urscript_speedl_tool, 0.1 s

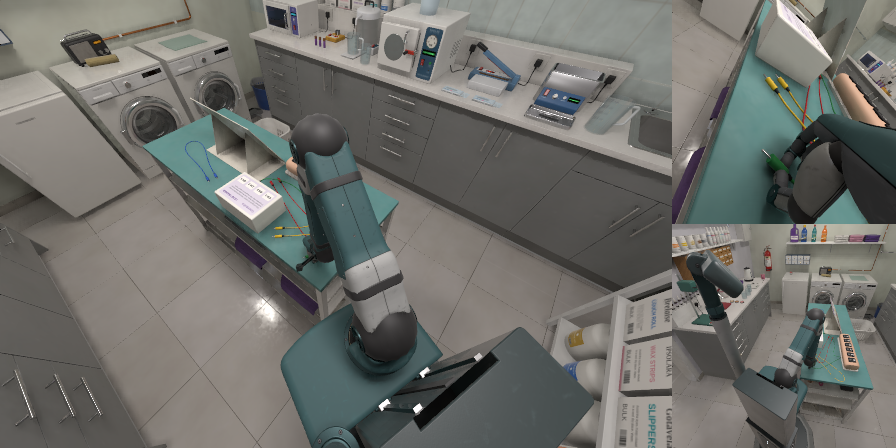R -94 815 459, -3 100 -1, -40 0 92, 0, tips 18 34 106, 19 55 108, 7 45 63. Base. Head -31 53. Camera 812, 0 80 60, 100 0 0

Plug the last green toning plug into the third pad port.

speedl(in_tool([0.004, 0.000, -0.006, -0.10, 0.52, 0.72]), a=5)
rq_move(255)
set_thumb([0.000, 0.000, 0.000])
set_index([0.000, 0.000, 0.000])
set_middle([0.000, 0.000, 0.000])
set_base([0.000, 0.000, 0.00])
set_head([0.00, 0.00])
